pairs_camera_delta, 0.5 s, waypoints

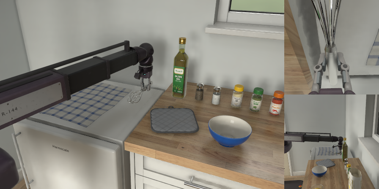R 18 -33 1316, 0 89 45, -92 -17 34, 19. Camera 655, -1 -89 -45

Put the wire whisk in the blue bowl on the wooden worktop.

position x=+0 y=-53 z=-27 rotation rx=+0.1 ry=-0.3 rz=-0.4 grip=-19
